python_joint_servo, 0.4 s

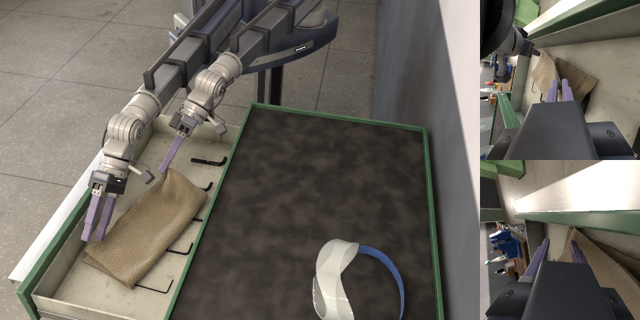R joints 49 121 124 -3 -42 95, 579 -803 901, 46 -59 -66, -39 53 -75, 42. L joints -59 141 141 11 -37 -71, 479 -592 919, 32 -74 -59, -69 24 -69, 8. Torso joints 570. Camera 1282 -862 1687, -64 39 -67, 52 86 0
right.servo_j([0.864, 0.121, 0.124, -0.048, -0.725, 1.654])
right.gripper.move(0.042)
left.servo_j([-1.027, 0.141, 0.141, 0.185, -0.639, -1.238])
left.gripper.move(0.008)
torso.move(0.570)

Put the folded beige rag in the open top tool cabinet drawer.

left.servo_j([-1.002, 0.156, 0.156, 0.370, -0.816, -1.460])
